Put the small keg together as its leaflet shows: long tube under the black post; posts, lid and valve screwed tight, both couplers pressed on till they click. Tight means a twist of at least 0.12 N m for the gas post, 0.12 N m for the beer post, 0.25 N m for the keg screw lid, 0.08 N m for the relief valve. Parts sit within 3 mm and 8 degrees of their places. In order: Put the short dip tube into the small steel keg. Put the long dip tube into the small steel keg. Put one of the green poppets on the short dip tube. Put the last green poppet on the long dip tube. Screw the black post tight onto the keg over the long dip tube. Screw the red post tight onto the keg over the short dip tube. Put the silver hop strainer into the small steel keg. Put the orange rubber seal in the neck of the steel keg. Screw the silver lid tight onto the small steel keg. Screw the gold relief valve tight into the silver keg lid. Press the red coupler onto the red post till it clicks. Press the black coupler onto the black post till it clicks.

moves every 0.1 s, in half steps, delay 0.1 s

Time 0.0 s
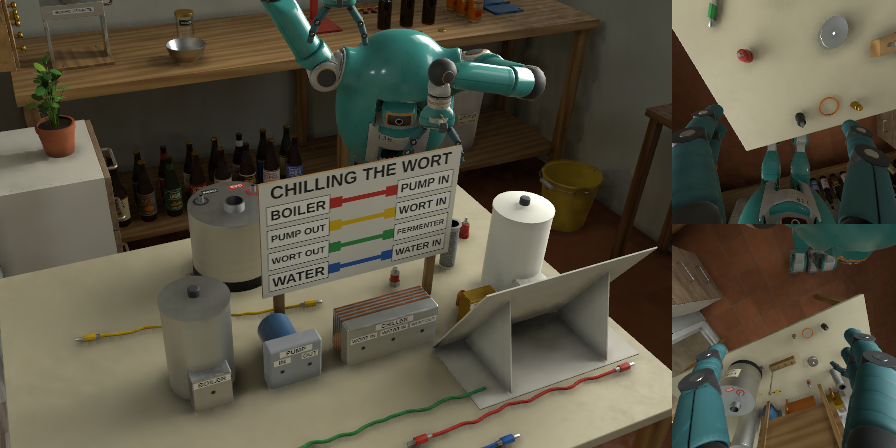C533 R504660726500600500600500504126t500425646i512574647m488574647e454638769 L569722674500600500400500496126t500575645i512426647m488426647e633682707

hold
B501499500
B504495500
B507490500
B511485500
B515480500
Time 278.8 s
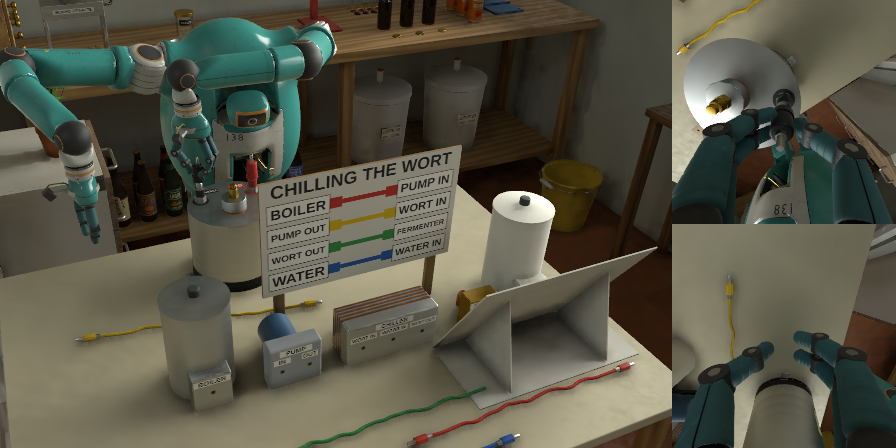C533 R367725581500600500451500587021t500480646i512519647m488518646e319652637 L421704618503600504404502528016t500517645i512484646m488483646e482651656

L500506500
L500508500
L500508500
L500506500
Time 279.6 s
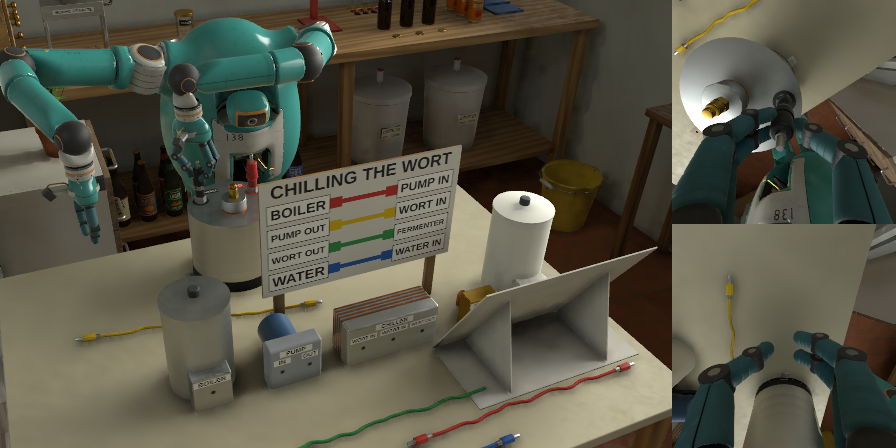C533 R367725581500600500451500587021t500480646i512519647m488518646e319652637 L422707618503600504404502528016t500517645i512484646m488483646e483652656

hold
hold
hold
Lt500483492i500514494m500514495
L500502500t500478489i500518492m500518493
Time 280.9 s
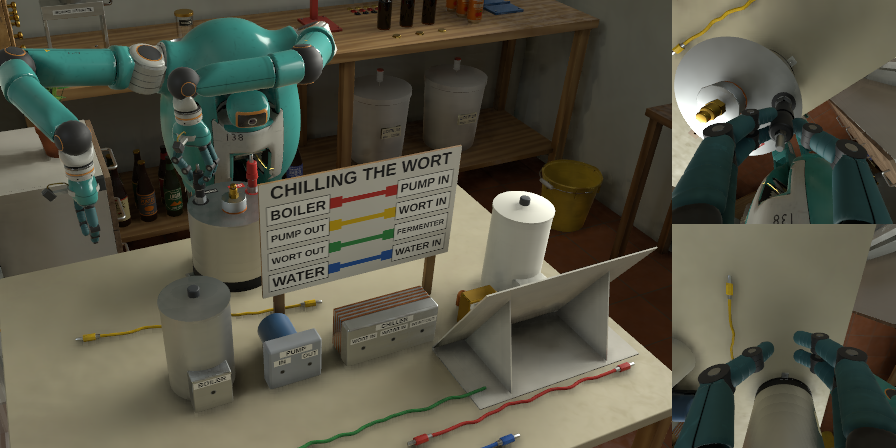C533 R367725581500600500451500587021t500480646i512519647m488518646e319652637 L421709618503600504404502528014t500516644i512485646m488484646e483653656

hold
L500506500
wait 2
L501504499
L501500499
hold
L501498499
hold
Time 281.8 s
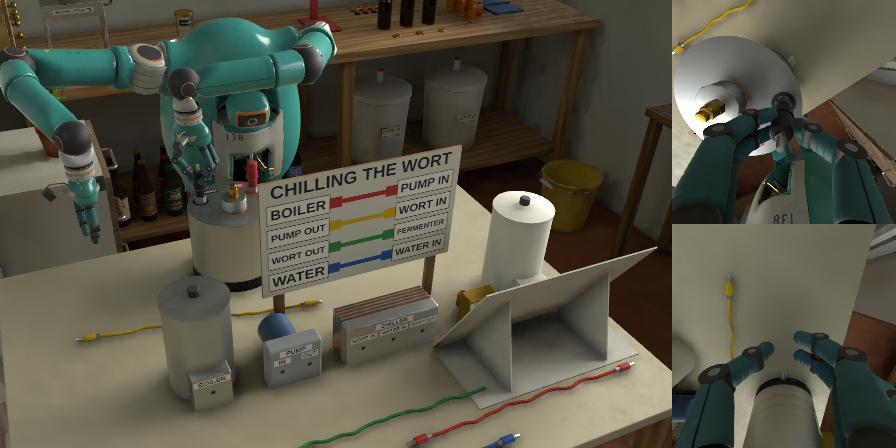C533 R367726581500600500451500587021t500480646i512519647m488518646e319652636 L421709618503600504404502528014t500516644i512485646m488484646e483653656

hold
hold
hold
L500496500
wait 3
L500498500
L500500500t500483492i500514495m500513495
Lt500494498i500505499m500505499
Lt500501500i500499500m500499500
Lt500502500i500498500m500498500
Lt500503500i500497500m500497500
Lt500504500i500496500m500496500
Lt500512500i500487500m500488500
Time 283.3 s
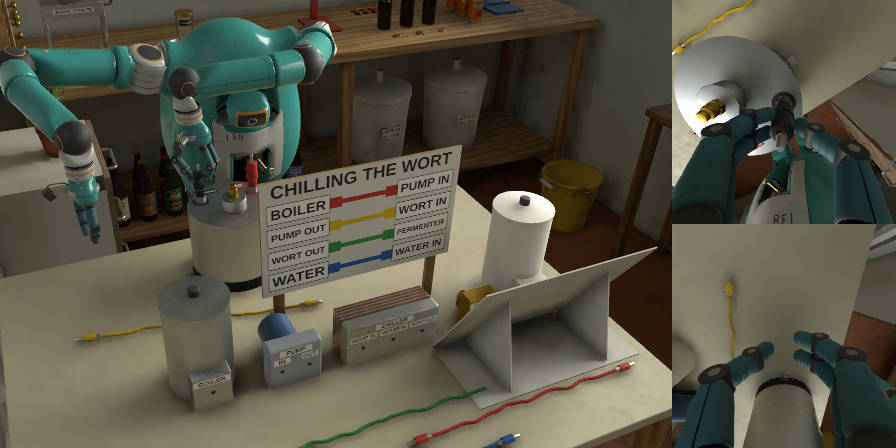C533 R367726581500600500451500587021t500480646i512519647m488518646e319652637 L421709618503600504404502528021t500519645i512482646m488481646e483653656

hold
Li500491500
Lt500503500
hold
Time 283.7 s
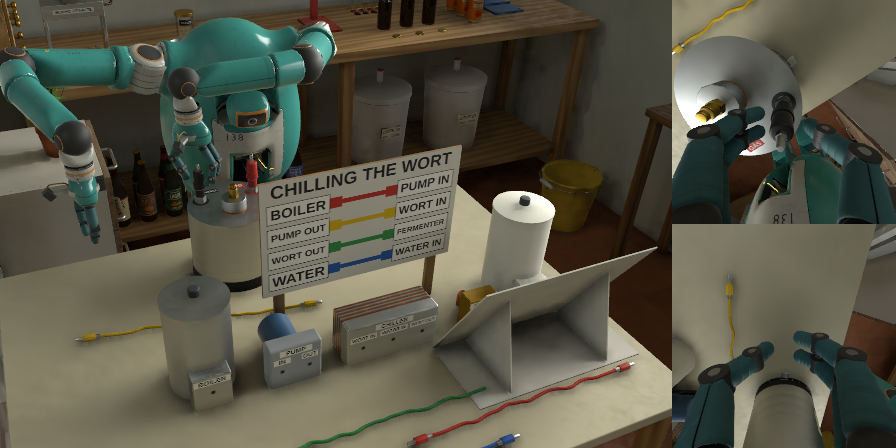C533 R367726581500600500451500587021t500480646i512519647m488518646e319652636 L421709618503600504404502528043t500531645i512470646m488470646e483653656

hold
L500470500
L503440506
L513436532
L525452565
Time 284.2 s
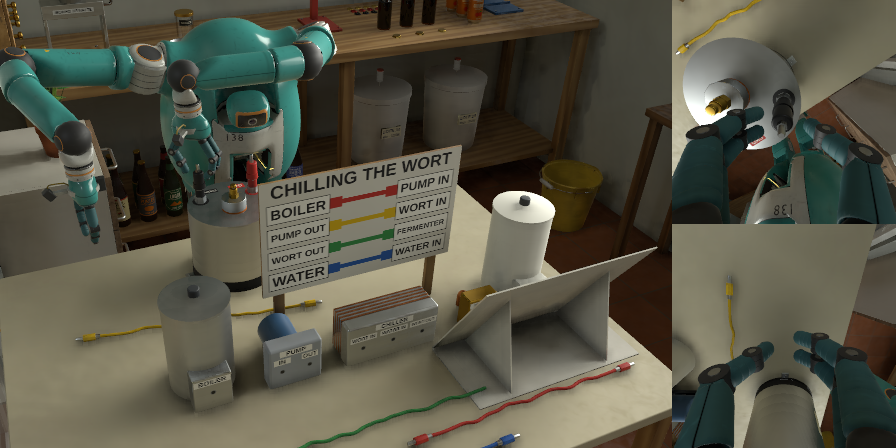C533 R367725581500600500451500587021t500480646i512519647m488518646e319652637 L422703619503600504404502528044t500531645i512470646m488470646e483650656

L530472587
L532486593t500505500i500495500m500495500
L547482568t500514500i500487500m500487500
L565472535t500521500i500479500m500479500
